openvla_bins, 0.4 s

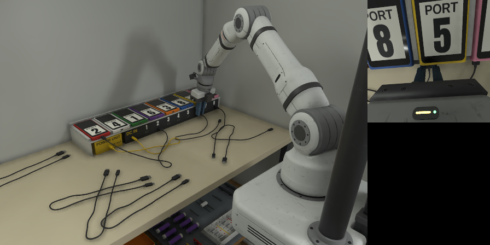R 75 -48 1434, -12 83 54, 74 -29 60, 15. Base. Camera 600, 0 -90 -43

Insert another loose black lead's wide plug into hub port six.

128 128 128 128 128 128 65 128 128 128
